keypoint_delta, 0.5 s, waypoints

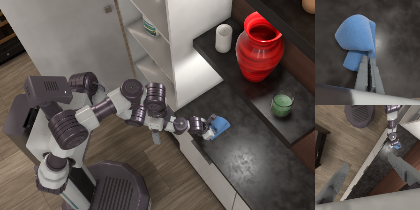R -114 1360 664, 0 100 0, 19 0 98, 104. L 121 2025 945, 46 86 21, 41 0 -91, 4. Camera 2037, -8 87 49, 100 9 0

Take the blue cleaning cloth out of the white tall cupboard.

R501500500499501500499500500 L500487500511501475488501526
